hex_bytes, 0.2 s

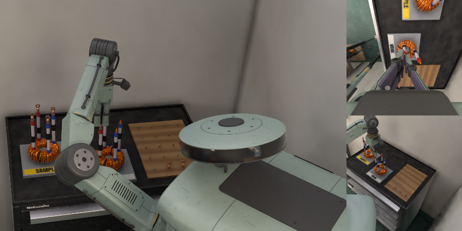R -121 1052 1487, 0 100 0, -26 0 97, 1. Base. Camera 1244, 6 56 83, 99 -10 0

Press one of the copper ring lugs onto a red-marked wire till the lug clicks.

801801800800800800FFF800800800
